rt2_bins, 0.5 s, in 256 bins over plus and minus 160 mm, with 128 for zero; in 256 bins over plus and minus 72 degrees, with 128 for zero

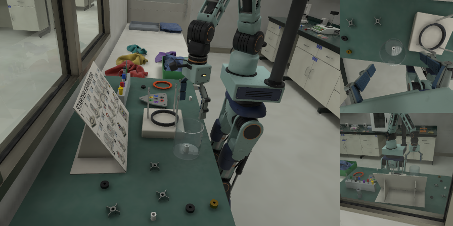R 303 325 196, -1 -1 -100, 40 -92 0, 138. Base. Camera 443 1136 642, -7 -86 -50, -100 3 8

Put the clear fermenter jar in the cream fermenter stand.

0 129 138 103 128 128 128 0 128 128 128
